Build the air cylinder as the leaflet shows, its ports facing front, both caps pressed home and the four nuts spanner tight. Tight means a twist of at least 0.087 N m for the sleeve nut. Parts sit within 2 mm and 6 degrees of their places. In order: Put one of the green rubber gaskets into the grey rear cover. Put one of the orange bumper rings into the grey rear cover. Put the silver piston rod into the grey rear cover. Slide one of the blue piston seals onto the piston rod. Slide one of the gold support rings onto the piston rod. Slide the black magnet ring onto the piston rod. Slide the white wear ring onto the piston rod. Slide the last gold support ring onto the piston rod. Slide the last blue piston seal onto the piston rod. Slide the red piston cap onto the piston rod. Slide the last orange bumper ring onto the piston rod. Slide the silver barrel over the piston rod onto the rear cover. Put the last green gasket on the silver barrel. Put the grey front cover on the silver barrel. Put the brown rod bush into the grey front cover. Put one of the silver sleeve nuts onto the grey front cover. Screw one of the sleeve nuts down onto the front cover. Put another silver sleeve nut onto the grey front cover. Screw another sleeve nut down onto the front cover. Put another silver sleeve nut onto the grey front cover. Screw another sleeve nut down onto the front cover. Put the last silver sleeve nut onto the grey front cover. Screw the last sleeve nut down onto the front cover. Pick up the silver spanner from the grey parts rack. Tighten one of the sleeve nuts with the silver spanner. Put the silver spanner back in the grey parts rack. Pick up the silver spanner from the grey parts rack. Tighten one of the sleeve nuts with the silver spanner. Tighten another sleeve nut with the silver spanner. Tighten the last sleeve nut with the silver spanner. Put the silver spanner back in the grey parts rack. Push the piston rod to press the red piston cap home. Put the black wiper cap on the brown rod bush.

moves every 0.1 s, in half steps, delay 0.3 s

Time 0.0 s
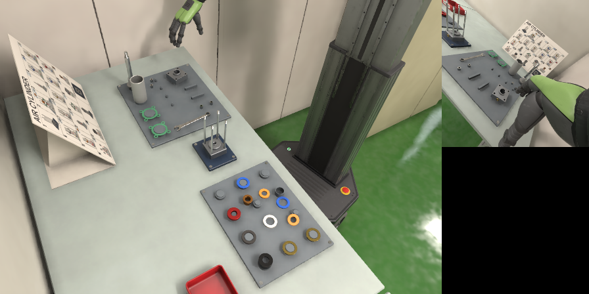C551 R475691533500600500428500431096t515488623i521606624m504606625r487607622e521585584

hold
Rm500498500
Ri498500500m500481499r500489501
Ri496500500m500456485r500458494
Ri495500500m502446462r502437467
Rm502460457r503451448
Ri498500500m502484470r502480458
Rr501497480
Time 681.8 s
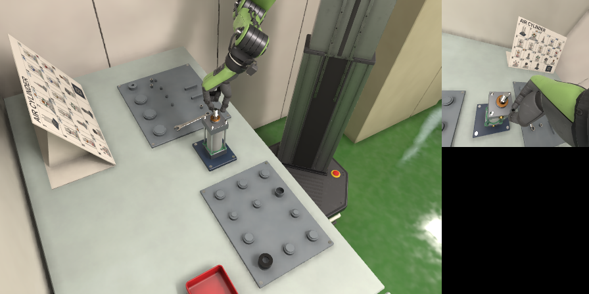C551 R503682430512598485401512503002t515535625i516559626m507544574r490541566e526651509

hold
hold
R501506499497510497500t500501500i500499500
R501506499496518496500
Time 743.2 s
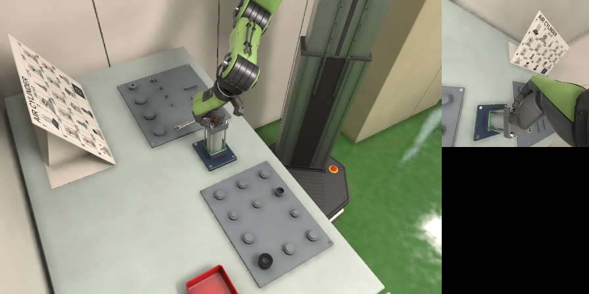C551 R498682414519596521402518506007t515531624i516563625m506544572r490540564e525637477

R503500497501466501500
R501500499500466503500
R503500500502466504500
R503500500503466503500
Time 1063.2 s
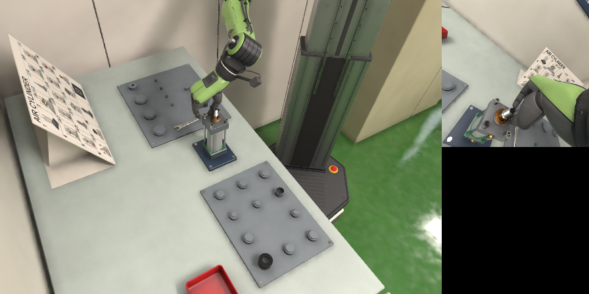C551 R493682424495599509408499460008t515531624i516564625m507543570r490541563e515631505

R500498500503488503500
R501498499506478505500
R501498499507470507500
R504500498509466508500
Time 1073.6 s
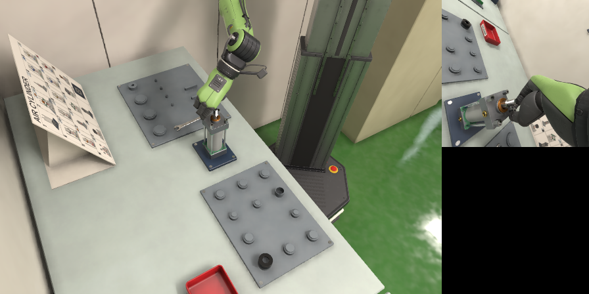C551 R493682424472595516446498416000t514537624i516557625m506544567r490541558e513627511

R499498501490532491500
R499498501491532492500
R499498501491532492500
R499498501491534492500
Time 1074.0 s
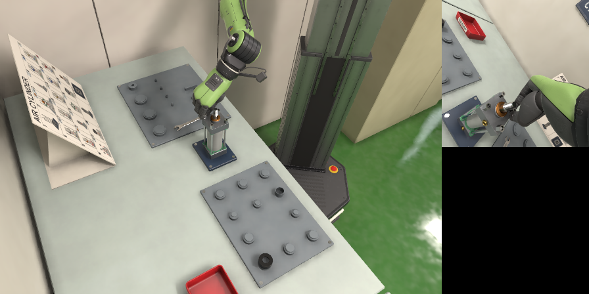C551 R493682424482597515428498431000t515537624i516557625m506544563r490542556e514629508

R499498501490534493500
R500500500491528495500
R501500501493522496500t502510497i502488496m500501499r500501499
R501498501497514497500t501505499i501494499
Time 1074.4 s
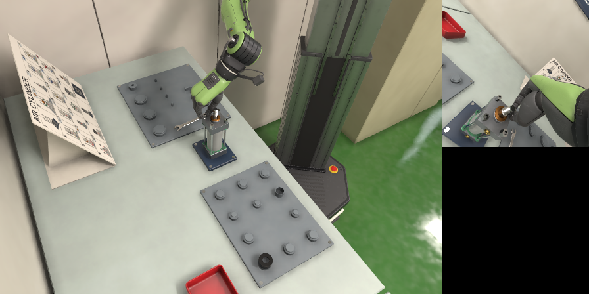C551 R493682424491599512413498450000t515537624i516557625m506544563r490542556e515630506

R500498500499506499500t500499500i500499500m500499500r500499500
R500500500500502500500t500498500i500501500m500499501r500499501
Rt500497500i500502499
Rt500497500i499503499
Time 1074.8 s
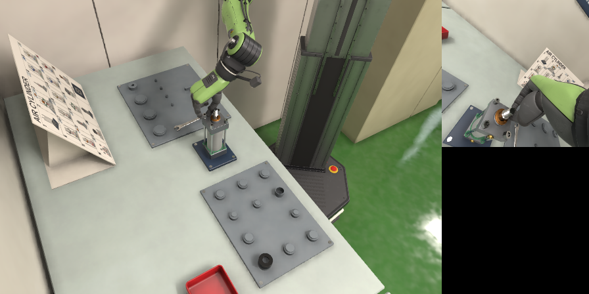C551 R493682424495599509408499460000t515537624i516558626m506545563r490543556e515631505

Rt500497500
Ri499502500m500500501r500500501
Rt501498500i500502500m500498503r500499505
Rm500499507r500498506
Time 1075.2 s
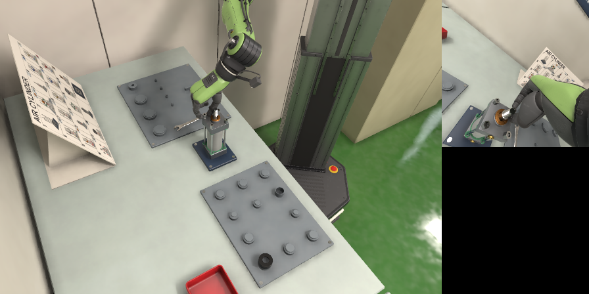C551 R493682424495599509408499460005t514533624i515561625m507544563r490542557e515631505

Rt500498500m500500505r500499506
Rm500501506r500500504
Rm500501504r500500503
Rm500500502
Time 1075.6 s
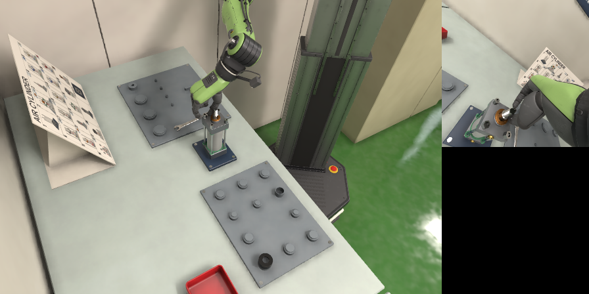C551 R493682424495599509408499460007t515531624i515563625m507543569r490540563e515631505

R500498500501496501500m500500502
R501498499503488503500
R503498500506478505500
R503500500507472507500
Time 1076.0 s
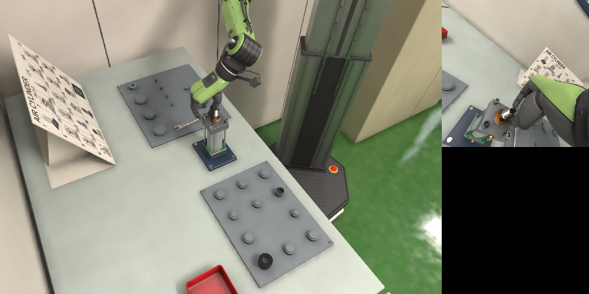C551 R493682424495599509408499460008t515530624i515563625m507543573r490540565e515631505

R501500499509468508500
R504500498509468508500
R504500498509468508500
R504500498509468508500
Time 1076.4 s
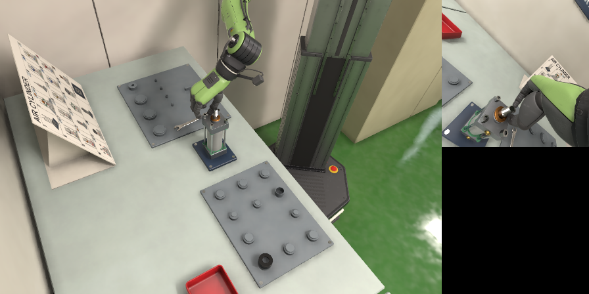C551 R493682424488598513418498443008t515530624i515563625m507543574r490540566e514630507

R503500500510468509500
R503500500510468509500
R503502500508468510500
R504502498508468510500
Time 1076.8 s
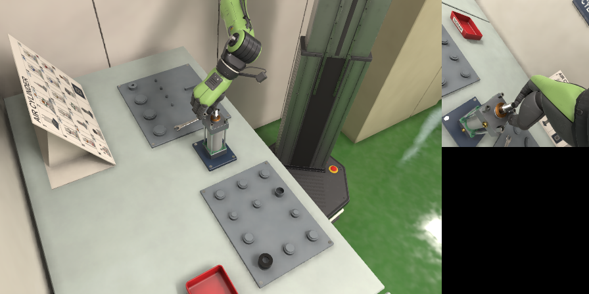C551 R493682424479596516434498425008t515530624i515563625m507543574r490540566e513628509

R504502501509468511500
R504500498509468511500
R503500500509468511500
R504502501508468512500
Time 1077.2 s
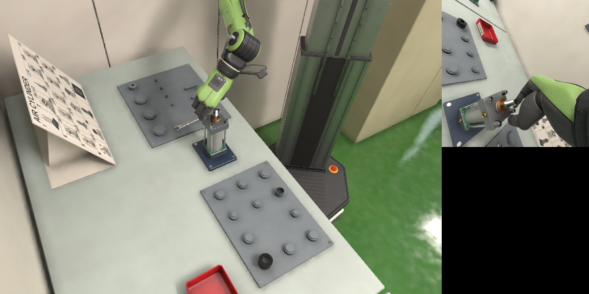C551 R493682424468593516453499412008t515530624i515563625m507543574r490540566e512627511

R504502501508468512500
R504502501508470512500i499501501
R504502501508474512500t500501500i500499500
R503502500506480508500t501506499i501494499m500500499r500500499
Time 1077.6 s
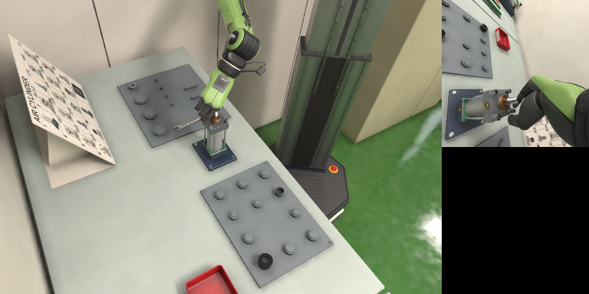C551 R493682424456589513475502403008t515530624i515563625m507543574r490540566e512625514

R501502501503486505500t500501500i500497499m499500500r500500501
Rt501504499i501494499m500500499r500500499
Rt500499500i500500501m500500501r500500501
Rt500504499i500496499m500500499r500500499
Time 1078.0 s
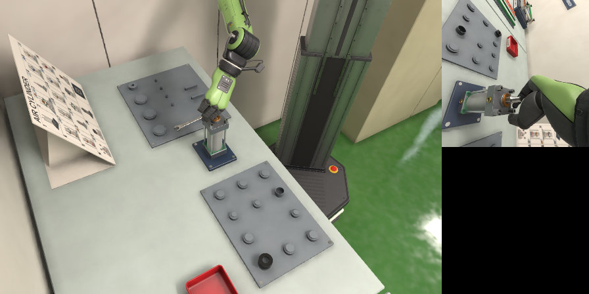C551 R493682424449585509490505401003t515534623i516560625m506543574r490540565e511624515

Rt500507498i501493497m500500497r500500497
Rt501508498i502491497
Rt501507498i501492497m500500497r500500497
Rt501508498i501491497m500500497r500500497
R500498500499504499500m500500497
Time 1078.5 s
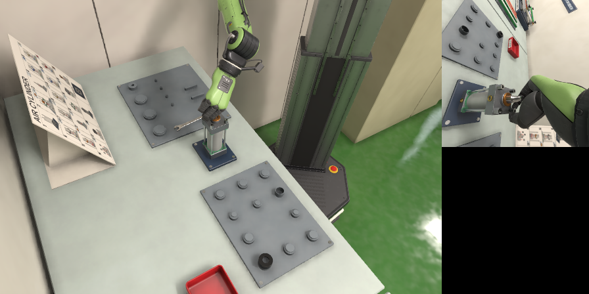C551 R493682424449585509491505401000t515536623i516557624m506543571r490540563e511624515

R500500500498512496500m500500497r500500497
R499500499495520493500t501508498m500500497r500501497
R499498499494526489500m500500497
R499498499492530488500t501509497m500500497r500501498
R499498499491532486500
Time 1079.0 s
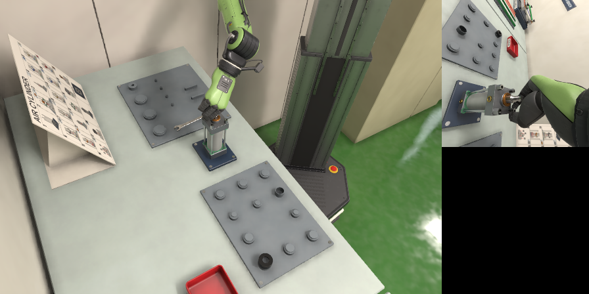C551 R493682424451587511485504401000t515537623i516557624m507544567r490540559e512625514

R497498500491532489500
R497498500491532489500i502490497m500501499r500501499
R497498500491532489500
R497498500491532489500
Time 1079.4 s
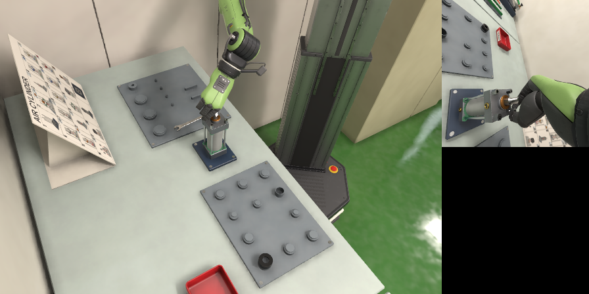C551 R493682424462591515464500407000t515537623i516558624m507544564r490542557e512626512

R497498500491532489500
R497498500492532490500
R497500500491532492500
R499500501491532492500
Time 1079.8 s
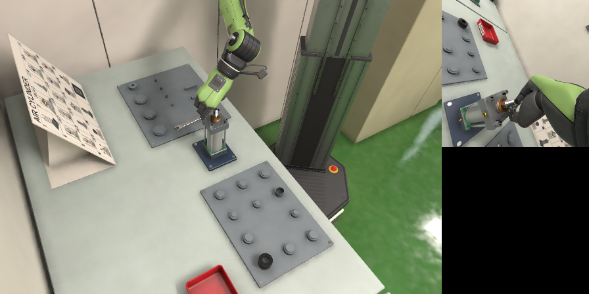C551 R493682424473595516444498417000t515537623i517558625m507545563r490543556e513628510

R499498501491532492500
R499498501491532492500
R499500501490532493500
R499500501490534493500
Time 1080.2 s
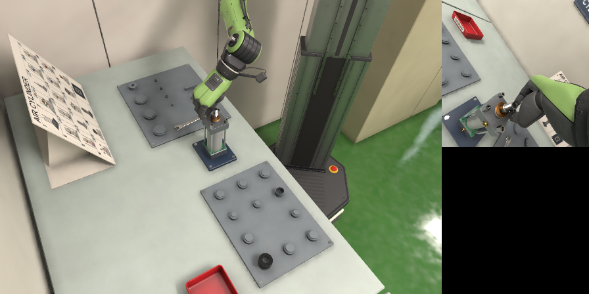C551 R493682424483597515426498433000t515537623i517558625m507545563r490543556e514629507

R499500501491530495500t503508497r500501500
R499500501494524495500t503508498
R499500501497514497500t501504499i500495498
R500500500499506499500t499500500i500501500r500499500
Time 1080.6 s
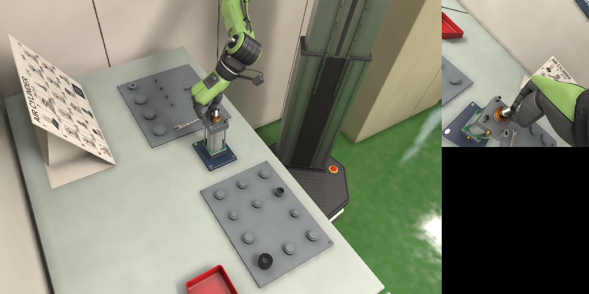C551 R493682424491599512414498450000t515537623i517558625m507545563r490543556e515630506

R501500501t499499500i500502500
Rt499497500i500503500
Rt500498500
hold
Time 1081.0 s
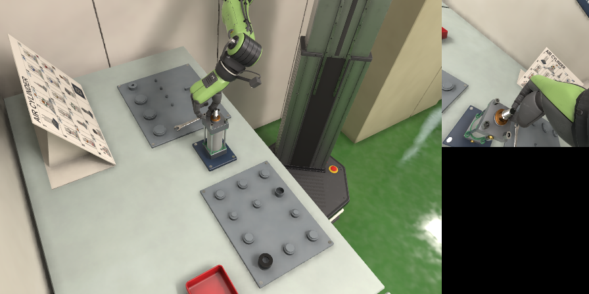C551 R493682424495599509408499460000t516536623i516558625m507545563r490543556e516631504

Rt500499500i500501500m500500502r500499503
Rt500497501i499502501m500499505r500499505
Rm500499504r500499505
Rt500497501i499501500m500499507r500499506
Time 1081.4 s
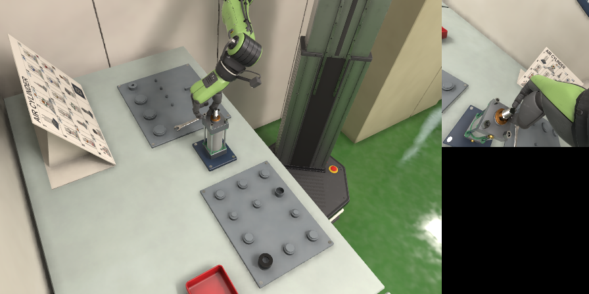C551 R493682424495599509408499460004t515534623i516561625m507545564r490542556e516631505

Rr500499505
R500498500501496501500m500500505
R501498499503488503500r500500502
R501498499506478505500
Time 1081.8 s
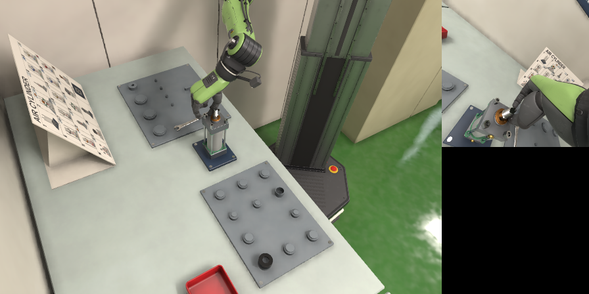C551 R493682424495599509408499460007t515531624i515563625m507543571r490540564e516631505

R501500499507472507500
R501500499509468508500
R504502498509468508500m499500501
R504500498509468508500
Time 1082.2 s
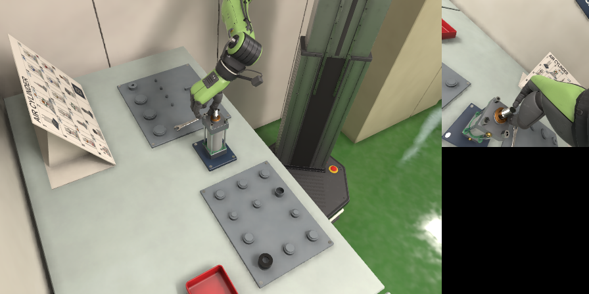C551 R493682424490599512415498448008t515531624i515563625m507543574r490540566e515630506

R504500498509468508500
R503500500510466509500
R503502500510468509500
R503500500508468510500
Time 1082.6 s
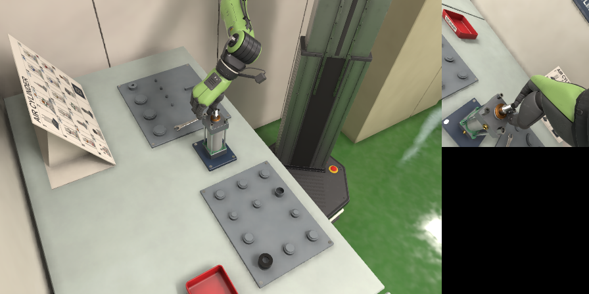C551 R493682424481597515429498429008t515531624i515563625m506543574r490540566e514629508

R504500498508468510500
R504502501509468511500
R506502500509468511500
R503502500509468511500
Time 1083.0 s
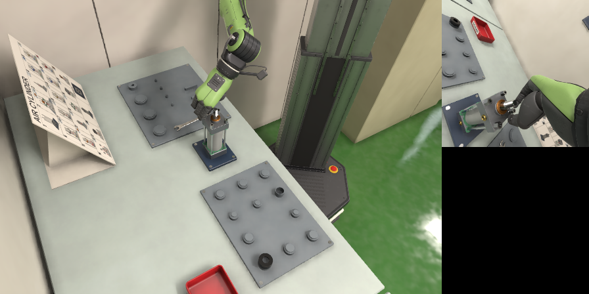C551 R493682424472595516446498416008t515530624i515563625m506543574r490540566e513628510

R503502500508470512500
R504500501508470512500
R504500501508470512500t500501500
R504502501508472512500t500503499i500498499
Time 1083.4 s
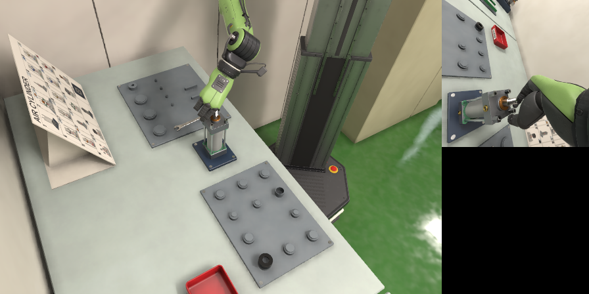C551 R493682424459590514469501405008t515530624i515563625m506543574r490540566e512626513

R503504500506478508500t501507498i501493498m500500498r500500498
R503502500503488505500t500502500i500499500m501500500r499500500
Rt501505499i501496499m500500498r500500499
R501500501500498500500t501509498i501493498m500500497r500500497
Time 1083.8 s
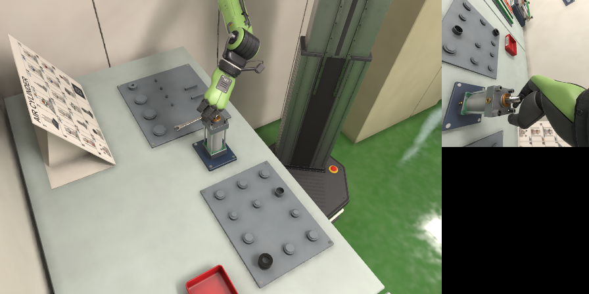C551 R493682424450586510488505401003t515534623i516560624m506543574r490540565e511625515

Rt501510497i501491497
R500500500500500500500t501507498i501495499m500500497r500500497
Rt501508497i501493498m500500497r500500497
R500500500499504499500t501509497i501492497m500500497
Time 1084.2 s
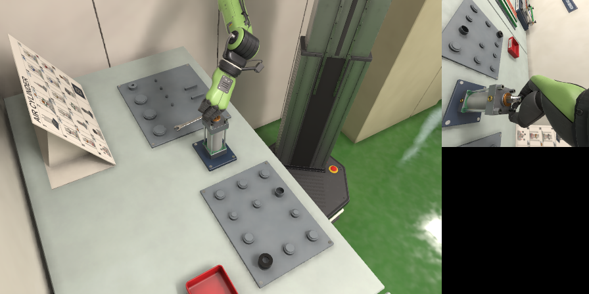C551 R493682424449585509491505401000t515536623i516558624m506543571r490540562e511624515

R499500499498512496500m500500497r500501497
R499500499495520493500m500500497r500501497
R499498499494526489500m500500497
R499498499492530488500i501492498m500500497r500501498
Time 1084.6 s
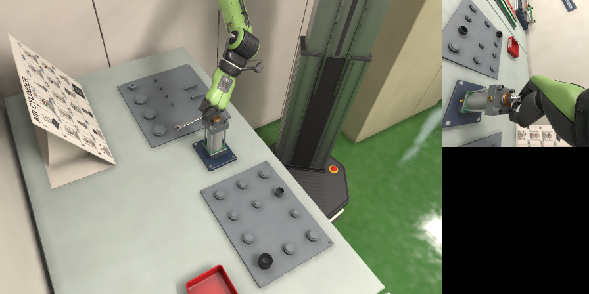C551 R493682424450586510489505401000t515537623i516557624m506543568r490540560e511624515

R497498497491532486500
R497498500491532489500m500501499r500501499
R497498500491532489500
R497500500491532489500
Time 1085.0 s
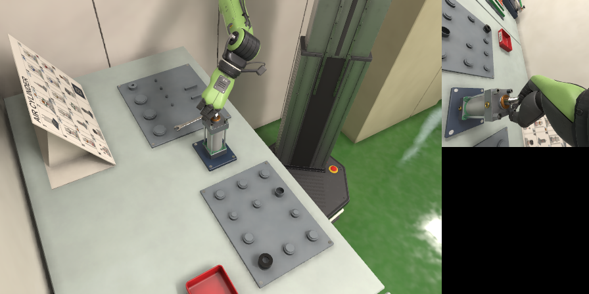C551 R493682424460591515467501406000t515537623i516557624m506543564r490542556e512626513

R497500500491532489500t502509498i502491497m500501499r500501500
R497498500491532489500
R497500500491532492500
R496500502491532492500t501510497i501490497
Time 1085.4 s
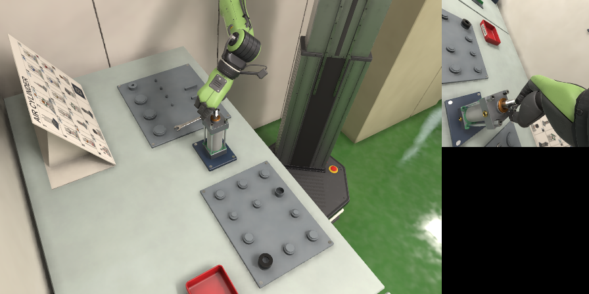C551 R493682424472595516446499416000t515537623i516558624m506545563r490543556e513628510

R497500500491532492500
R497500500491532492500
R496500502491532492500
R497500503491534492500
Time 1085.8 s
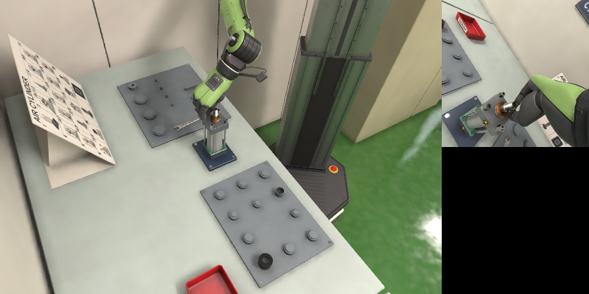C551 R493682424482597515428498431000t515537624i516558625m506545562r490543556e514629508

R499500501491534492500
R499500501491528495500
R499500501493522496500t502509497
R499500501497514497500t501504499i501495499
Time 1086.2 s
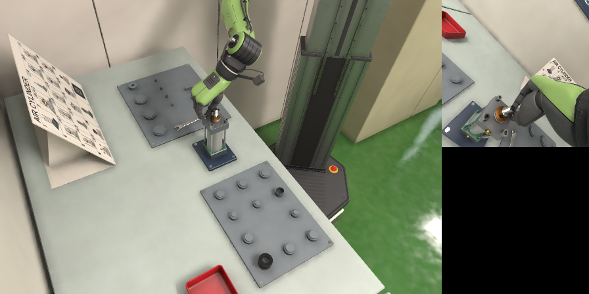C551 R493682424491599512413498450000t515538624i516558625m506545562r490543556e515631505

R499500501499508499500t500499500i500501500
R499500501500502500500t500498500i500502500
Rt500497500i500503500
Rt500497500i499503500
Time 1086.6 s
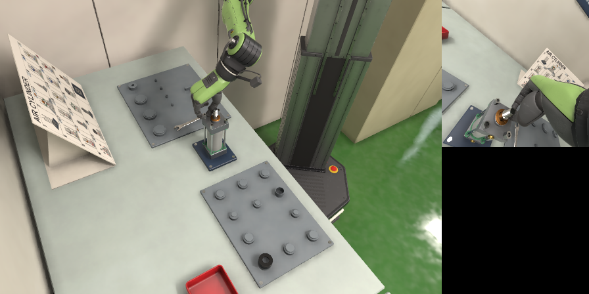C551 R493682424495599509408499461000t515537624i516559625m506545562r490543556e516631504

Rt500497500m500500501
Rt500497500m500500502r500498504
Ri500501500m500499507r500499505
Rt500498500i500501500m500499504r500499505
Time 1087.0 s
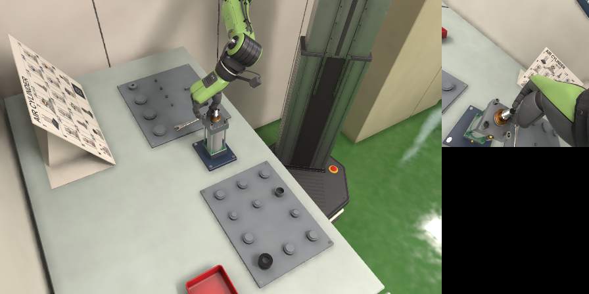C551 R493682424495599509408499460005t515534624i516562625m506545562r490543556e515631504

Rm500499507r500499505
Rm500501504r500499504
Rm500501504r500499504
Rm500500502r500499502
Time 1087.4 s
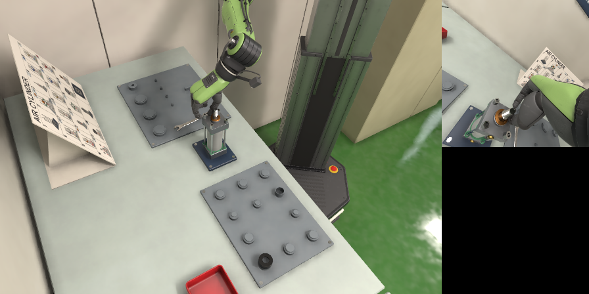C551 R493682424495599509408499460008t514531624i515563625m506544569r490542562e515631504

R503500500501496501500m500499503
R503500500503488503500m500500501
R501500499506480505500m500500501
R501498499507472507500
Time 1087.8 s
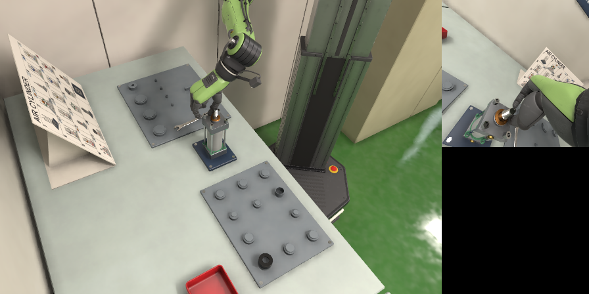C551 R493682424494599510409499459008t514531624i515564625m506544573r490540566e515631505

R503498500509468508500
R503500500509466508500
R504502498509466508500
R504500498509468508500
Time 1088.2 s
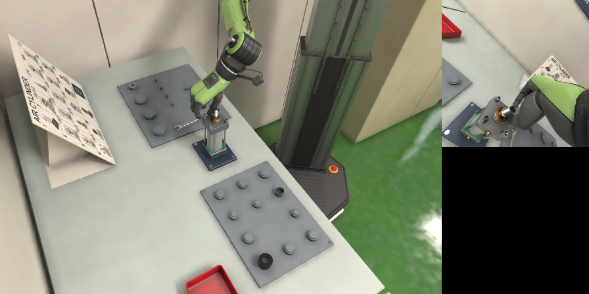C551 R493682424488598513418498443008t514531624i515564625m506544574r490540566e514630507

R504500498509468508500
R503500500510468509500
R503502500509468511500
R503502500508468510500
